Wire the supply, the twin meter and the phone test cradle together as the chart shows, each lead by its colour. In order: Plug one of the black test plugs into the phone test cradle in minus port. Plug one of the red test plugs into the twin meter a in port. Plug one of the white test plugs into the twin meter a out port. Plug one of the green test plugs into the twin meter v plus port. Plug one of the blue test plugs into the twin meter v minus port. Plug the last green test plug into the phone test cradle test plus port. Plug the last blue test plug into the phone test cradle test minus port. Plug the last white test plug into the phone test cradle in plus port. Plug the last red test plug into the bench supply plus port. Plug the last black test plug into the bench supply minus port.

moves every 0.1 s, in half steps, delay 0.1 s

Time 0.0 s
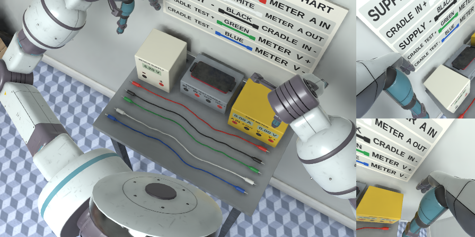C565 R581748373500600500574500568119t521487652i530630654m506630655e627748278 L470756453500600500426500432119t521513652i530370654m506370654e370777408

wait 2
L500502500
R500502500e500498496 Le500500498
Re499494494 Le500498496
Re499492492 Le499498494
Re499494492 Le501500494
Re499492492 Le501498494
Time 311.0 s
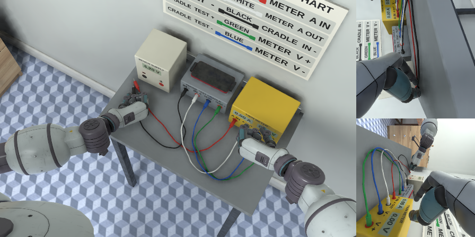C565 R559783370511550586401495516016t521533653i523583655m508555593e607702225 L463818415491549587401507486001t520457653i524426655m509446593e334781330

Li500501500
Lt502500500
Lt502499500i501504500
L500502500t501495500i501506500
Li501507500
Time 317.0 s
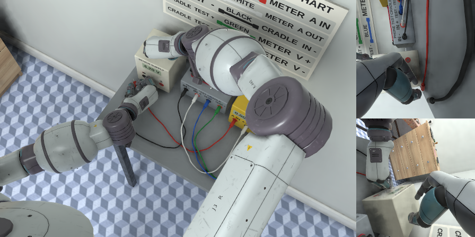C565 R488775437503582557400500506026t521526653i522590654m508555593e549663324 L465813425465550579411507456005t522460653i524424655m509446593e355792330

hold
hold
hold
hold
L500502502
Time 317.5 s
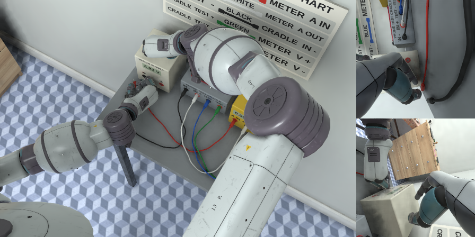C565 R488775437503582557400500506026t521526653i522590654m508555593e549663324 L465814425465550579411506456005t522460653i524424655m509446593e355792330

hold
hold
hold
R500502500
R496506502
R494508505
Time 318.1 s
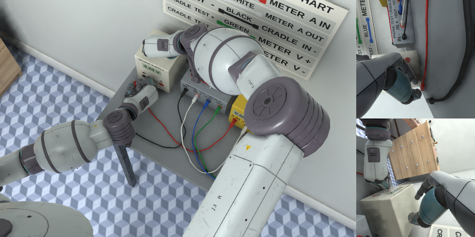C565 R488776437503582557400500506026t521526653i522590654m508555593e549663324 L466814425465550579411507456005t522460653i524424655m509446593e355792330

R492508505
R494508505
R494510503
R496510502
R498510500
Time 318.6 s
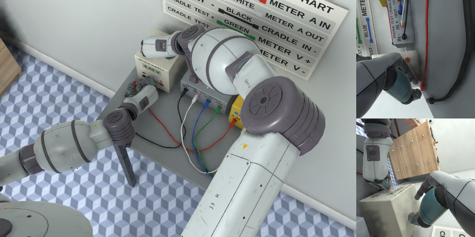C565 R486778438503582557400500506026t521526653i522590654m508555593e548665326 L465814425465550579411506456005t522460653i524424655m509446593e355792330

R500512500
R500512500
R500500500
Ri500500501
hold
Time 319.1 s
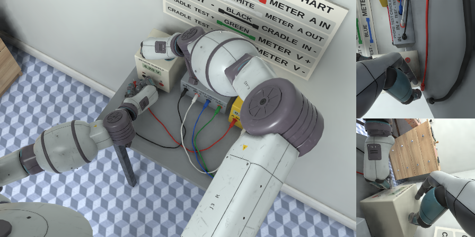C565 R486779438503582557400500506026t521526653i522590654m508555593e548666326 L465814425465550579411506456005t522460653i524424655m509446593e355792330

hold
hold
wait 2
R500506500
R500510500i499500499
R502514500i500501499
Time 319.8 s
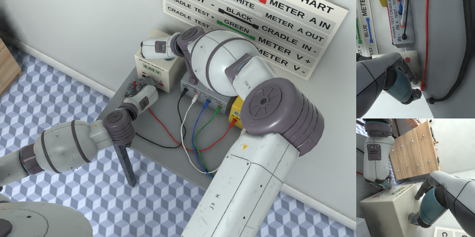C565 R486779438503582558400499506026t521526653i522590655m508555593e549667326 L465814425465550579411507456005t522460653i524424655m509446593e355792330

R502516500
R500516502i500501500
R500518502t501505500i500495500m500500499
Rt502511499i502488499m500499496
Rt502517497i502483497
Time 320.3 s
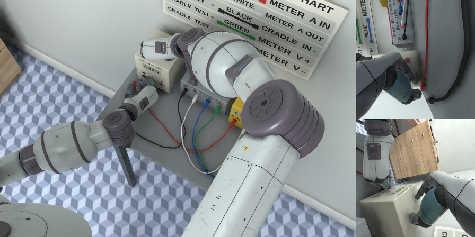C565 R486779438503581558400499507023t520529653i522590654m509554592e549667326 L465814424465550579411507456005t522460653i524424655m509446593e355792330

Rt502514497m500500496
Rt501503499i501490498m500500496
R508518499498500496500t500494502i500495500m500500496
Rt499485503i499504501m500499504
Rt500484503i499505501m500500507
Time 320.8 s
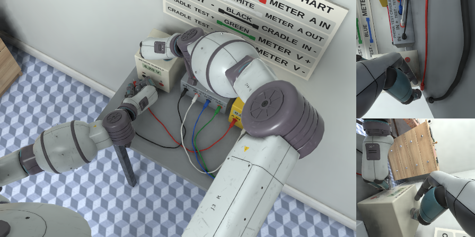C565 R486779438502581558400498506014t521536652i522587654m509554587e550668325 L465814425465550579411507456005t522460653i524424655m509446593e355792330

Rt501484502i500504501 L502502504
Rt502487501i500503500m500501502 L504506504
Rt503490501 L504508502
L504508502
L504506502
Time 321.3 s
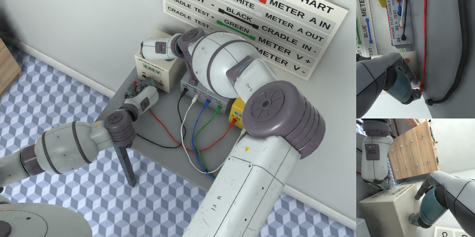C565 R486780438503581558400499507028t519524653i522590654m509554593e549668325 L466815424465550579411507456005t522460653i524424655m509446593e356792329

Rt504495501i500503501 L502508504
L500510504
L500510504
Rt505497500 L500508502
L500508502
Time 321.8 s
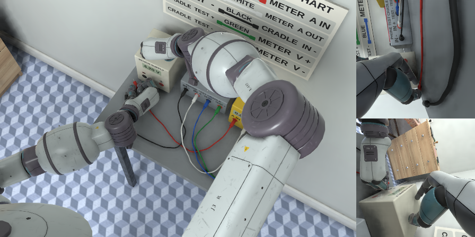C565 R486779438503581558400499506028t520524653i522590654m509554593e549668325 L466817425465550579411507456005t522460653i524424655m509446593e356793329

L500510502
Rt506498501 L500510504
Ri500503501 L500510504
Rt506499501 L500510502i500499500
R500520502 L500510502t502497500i501502500m500500499
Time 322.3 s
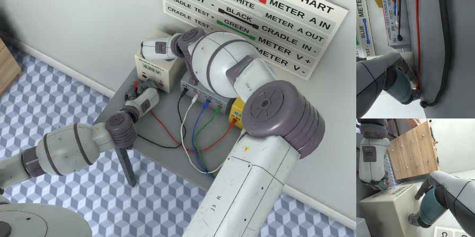C565 R486779438503581558400499506028t520524653i522590655m509554593e549668326 L466818425464549579411507456005t520460653i524423655m509446593e356793328

Rt507499501 L500504504t502496499i501504499m500500496
Rt507500501
L500504504t502497499i501504499m500500496
Rt507500500 Lt501498500m500500496
Lm500500496
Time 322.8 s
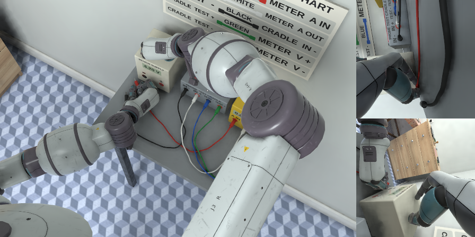C565 R486779438503581558400500506027t520525654i522590655m509554593e549667326 L466818425465549579411507456000t521456652i524425654m509446587e356793328

Rt508500500 Lm500500496
Rt508501500 Lt501500500
L500506504i500501500m500500499
L500508504t501501500m500500501
Rt508502500 L500510502m500500503
Lm500500503
Rt509502500 L498512504t501497500i500504499m500500501
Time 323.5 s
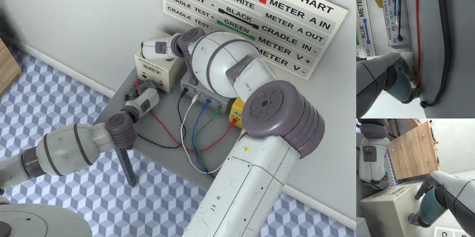C565 R486779438503581558400499506027t520525653i522590655m509554593e549668326 L466818425465549580411507456000t521456652i524426654m509446586e356793328

Lt501496499i501505498m500500497
Ri500502500 Li501505499m500500496
Rt509503499i500501500 Li501506499m500500496
Lm500500496
Rt509503500 L498514504m500499497
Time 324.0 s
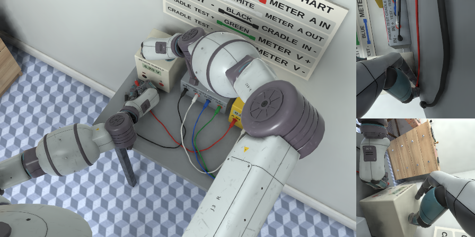C565 R487779438503581558400500506027t521525653i522591655m509554593e549668326 L466818425465549580410507456000t521454652i524426655m509446582e356793328

Lm500499498
L498512504t501497499
Rt509503500 Lm500499499
Rt509504500
Ri500500501 Lt501497500m500500499
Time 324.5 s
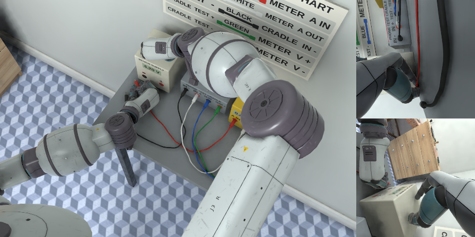C565 R487779438503581558400500506027t521525653i522591655m509554593e549667326 L466818425465549580410508456000t521454652i524427655m509444579e356793328

hold
L500504504500500500500i501506498
Rt509504500 L500502504498500500500t501496499
Ri501500500 L498500504
L498496504t501497499i501505499
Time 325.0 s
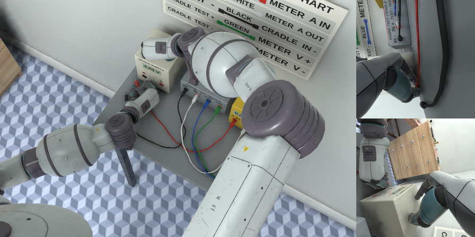C565 R487779438503581558400500506027t521525653i522591655m509554593e549667326 L466818425465549580410507456000t521454652i524427654m509444578e356793328

Ri501499499 L500492504t500499500i500502500m500500502
L500494504m500501504
L500500502m500501505
hold
hold
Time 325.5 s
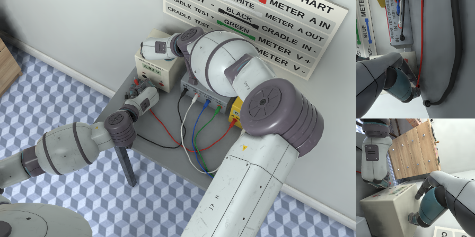C565 R486779438504581558400501506027t522525653i522591654m509554593e548666326 L466816425465550579410507456000t521455653i524427655m509445583e356793329

Rt508505500
R500522500i500498500
L500504504t501497499m500500502
L501506506
Ri501497501
hold
Ri500496500
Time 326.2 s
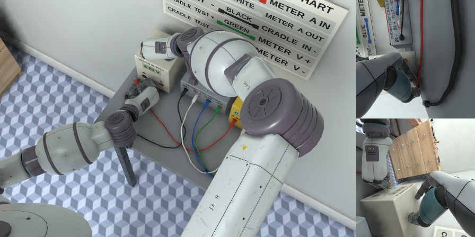C565 R487779438504581558400501506026t522526654i522591655m509554593e549667326 L466817425465550579411507456000t521455653i524427655m509445585e356793329

hold
Ri501497499 Lt500497500i501504499m500500499
Lt500496499i501505498m500500498
Rt508505499 L502502500i501505499
Ri501496500 L501494494498504500500m500500498
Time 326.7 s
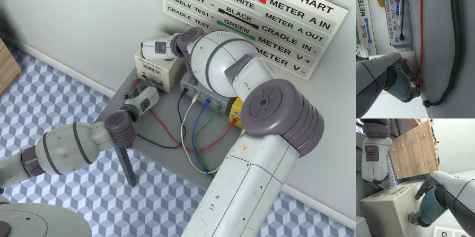C565 R487779438504581558400501506027t522526654i522591655m509554593e548666326 L466817425465550579411507456000t521455653i524428654m509445584e356793329

L503488488498510500500
L501486486500512502500
L502488484500512500500
Ri501495500 L503490486500512500500
L503492488498516500500
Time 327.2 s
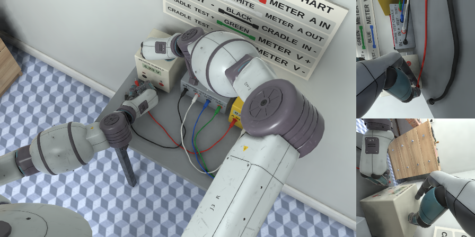C565 R487779438504581558400500506027t522525653i522591655m509554593e549667326 L467813421472550582407507464000t521455653i524428655m509445583e350790330

L503494488498518500500
L503492486500520500500t501494498i501506498m500500499
Rt508506500i501495499 L505494485500522500500t501495499i501504499
L505494485498524500500t501494499i501506498
L505494487498524500500t501493498i501507498m500499498
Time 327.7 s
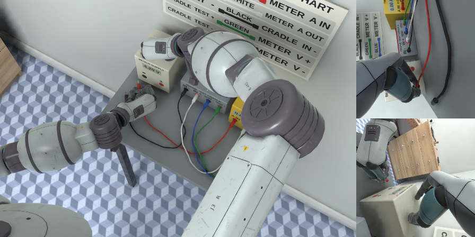C565 R486779438503581558400500506027t521525653i522590655m509554593e549667326 L469810417487550586402506481000t521455653i525428655m509445582e340783333

L503496488500524500500t501492498i501508498
L505496487500526498500t501490497i501509497m500499498
L509496489498526498500i501510496
L509498491498526500500t501489497i501511496m500500499
Rt508507499 L510500495498528500500t502489497
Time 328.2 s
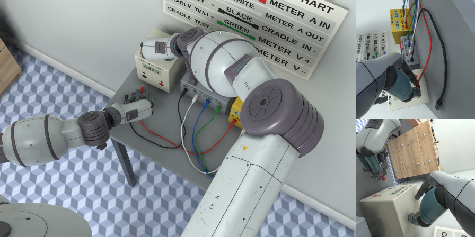C565 R486779438504581558400500506027t521525653i522590655m509554593e549667326 L471808412507550587400507504000t521454653i524429654m509444579e331773339

L514502497498528500500i502510497
L516504498498526500500
L516504498498524500500
Ri501494499 L514504501500524500500
L512506501498522500500
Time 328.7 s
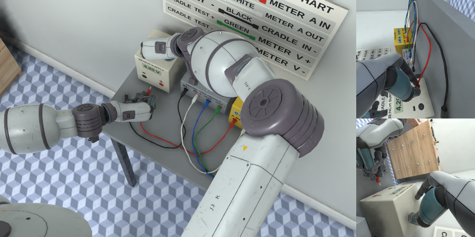C565 R487779438504581558400500506026t521526653i522591655m509554593e549667326 L476808410526550583404506527000t521454653i525428655m509444579e328762348

L512506501498520500500
L510504503498520500500
L509506505498518500500
L509506509498514500500
L509506513498510500500t502491497i501509497
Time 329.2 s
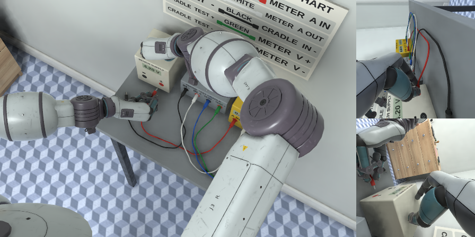C565 R486779438504581558400500506027t522526653i522591654m509554593e549667326 L479809410540550577410506543000t521454653i525428655m509444579e328752356

Ri501493499 L512506521t502493498i501508498m500500499
L512506521500502500500t501496499i500504499
Ri501493500 Lm500500501
Lt501496499m500501502
Lm500501502
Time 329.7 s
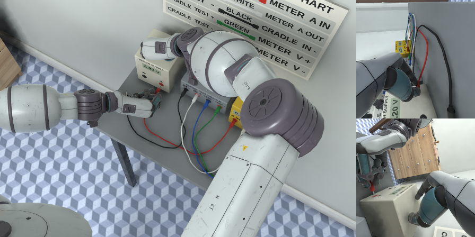C565 R486779438504581558400500506026t522526653i522590655m509554593e549667326 L481809413543550575412506546000t521454653i524428655m509444579e330750359

Rt507508499
hold
L502502504498498500500
Ri501493499 L502502504498496500500
L502502504498496500500
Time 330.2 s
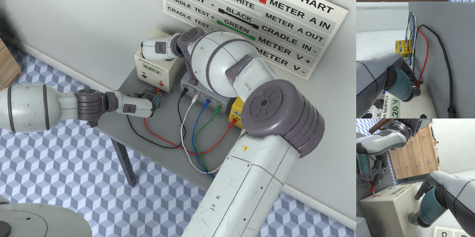C565 R486779438503581558400500506026t522526653i522590655m509554593e549667326 L481809413542550576411507545000t521454653i524428655m509445580e330751359

hold
L503502506500498500500
L503504508
Ri501493498 L503504508
L503504508
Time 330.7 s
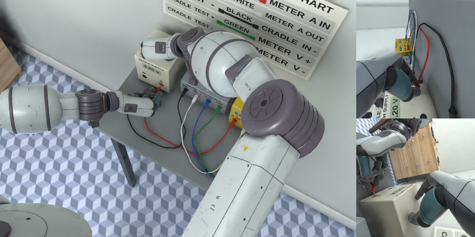C565 R486779438504581558400500506026t521526653i522590655m509554593e549667326 L482809414541551576410507543000t521454653i524428655m509445580e331751359

L503504508
Ri501494499 L503502508
L503502508
L505502508
L505504508i501505498m500500501
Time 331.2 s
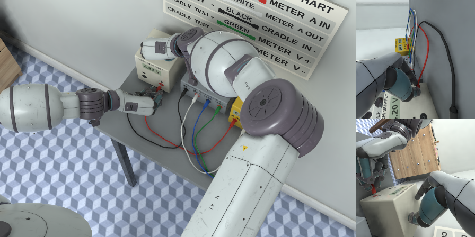C565 R487779438504581558400500507025t521526653i522589654m509554593e549667326 L482809415541551576410507544000t521454653i524428655m509445580e332751360

Ri501495500 L505504510t501494498i501506498
L503504512t501493498i501507498m500499499
L503502512t500492497i501508497
L503504508t500491497i501510497
L503504506t501489497i502510497m500500499
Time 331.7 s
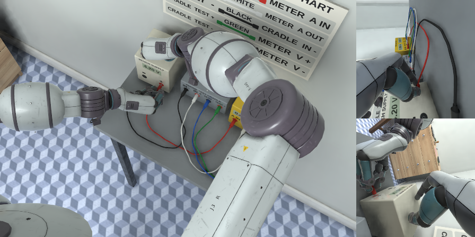C565 R487779438504581558400500506025t521526653i522589654m509554593e549667326 L483809416541551576410507544000t522454653i524429654m509444580e332751360

Rt506507500i501496500
hold
L500504504
Rt506506499
hold
Ri501497500
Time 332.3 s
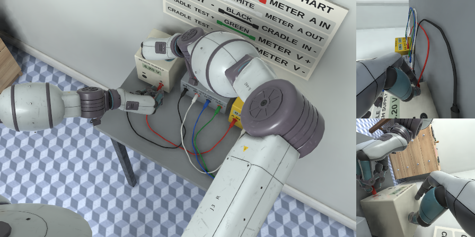C565 R487779437504581558400500507025t521527653i522589655m509554593e549667326 L483809416541551576410507543000t522453653i525428655m509444579e332751360

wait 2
R498522502
hold
Lt500492497i501509497
Rt505505499i501498499 Lt500497499i500503499
Lt500501500i500499500
hold
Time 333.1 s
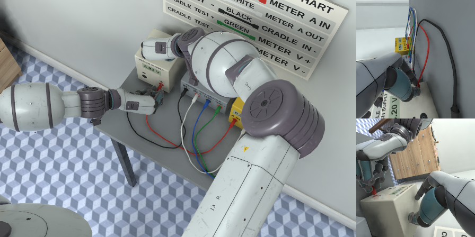C565 R487779438504581558400500506025t521526653i522589654m509554593e549667326 L483809416541551576410507543000t521454653i524428655m509444579e332751360

Ri501498500 L500502504t500501500i500499500
Li500499500
Rt505505500 Lt500503500i500497500
hold
Ri501498501 L500504502t501503500i500499500m500500501
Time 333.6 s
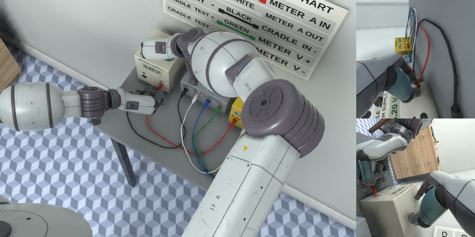C565 R487779438504581558400500507025t521526653i522590654m509554593e549667326 L483809416541551576410507543003t521457653i525424655m509444579e332751360

Lt500502500i499500500m500501506
Rt505505500i501499501 Lt500502500i499500500m500502509
L502506504m499501509
L503508506i500499500m499500506
L503510506
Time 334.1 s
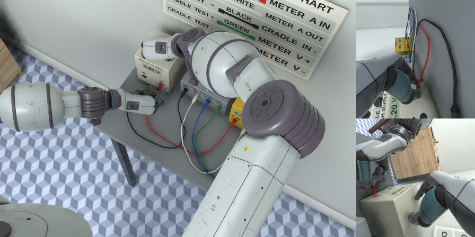C565 R487779437503581558400500506025t521527653i522589655m509554593e549667325 L483810416541551576410507543005t521460653i524424655m508446590e333751360

Ri501500500 L500510504m500500503
Rt505504500
hold
Lt500499500i500501500
Ri501501500 Lt500496500i500505500
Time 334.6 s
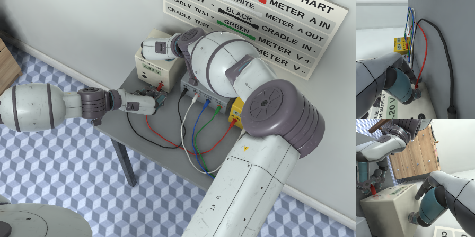C565 R487779437504581558400500507025t521527653i522589655m509554593e549667326 L483811416541550576410507543005t521460653i524423655m508446593e333752360

hold
Rt504504500 Lt500496500i501505500
Lt500501500
Rt504503499 Lt500495498i501506498m500500499
Lt501487496i502513495m500500496
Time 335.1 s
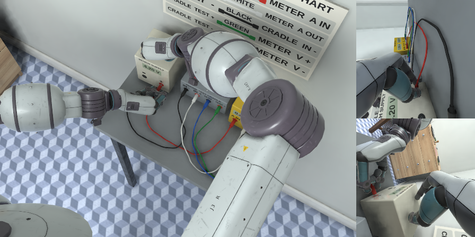C565 R487779437504581558400500507025t521527653i522590655m509554593e549667326 L483811416541550576410507543000t522458653i525429655m508446592e333752360

Lt502481494i503517493
Rt504503500 Lm500500496
Lm500500496
Ri500501500 Lm500500496
Lm500500496
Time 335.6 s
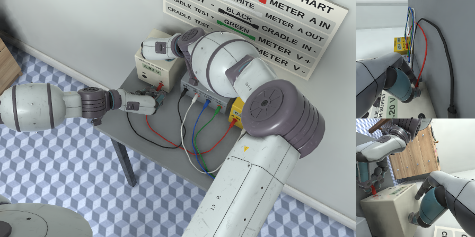C565 R487779438504581558400500507025t521526653i522589654m509554593e549667326 L483811416541550576410507543000t521456653i525430654m508446586e333752360

hold
Ri500502501 Lm500500496
L502502502498498502500
Rt504502500 L502502502496496502500m500499497
L502502504494496503500
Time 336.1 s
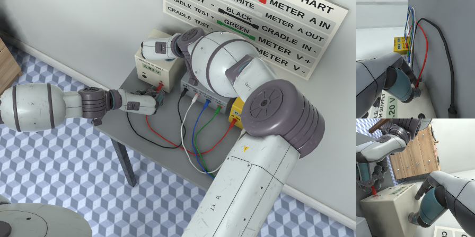C565 R487779438504581558400500507025t521526653i522589655m509554593e549667325 L483811416539552576409506542000t521456653i525430654m509445580e333752360

L502500504
L503500506496498500500
hold
L503502508
hold
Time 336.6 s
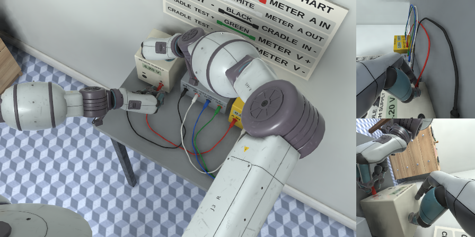C565 R487779438504581558400500507025t521526653i522589655m509554593e549667325 L484810416537554575409507540000t522456653i525430654m509445580e334751361

Rt504502501 L505504510t503482494i502516494m500499499
Ri500503501 L505504510
L503504512
Rt504501500 L503504514
L503504514
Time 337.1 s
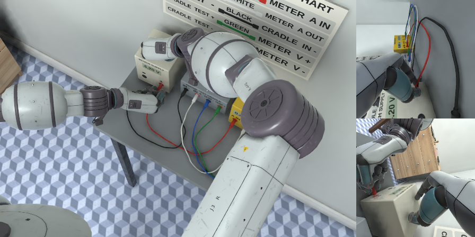C565 R487779437504581558400500507025t521527654i522589655m509554593e549667326 L484810417538554575409507540000t522456653i525430654m509444579e334751362

Ri500504500 L505502514
Rt504501500 L506502516
L506504516
Rt504500500 L506504518
L506504518
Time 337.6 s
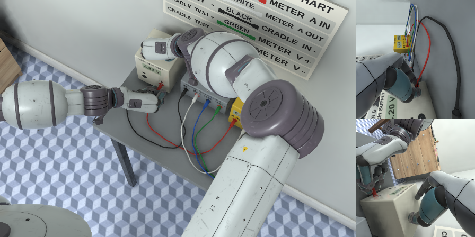C565 R487779437504581558400500507025t521527653i522589655m509554593e549667326 L484810417538554575409507541000t523456653i525430654m509444579e335751362

L508504519
R498524502
Rt504500500
Ri500505501
hold
hold
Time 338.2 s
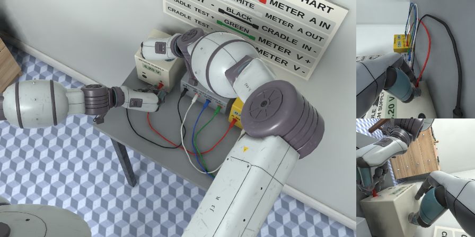C565 R487779438504581558400500507025t521526653i522589655m509554593e549667326 L485810418538554575409507541000t523456653i525430654m509444579e335751362

L503504512
L503504510
L501504508
L500504504
R498522502i500506501 L498504502
Rt504499501 L498504500
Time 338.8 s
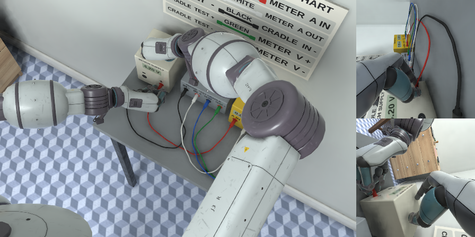C565 R487779437503581558400500507025t521526653i522590655m509554593e549667325 L484810418538554575409507540000t522456653i525430654m509444579e335751362

hold
hold
R498520502
hold
Rt504498500i500506500
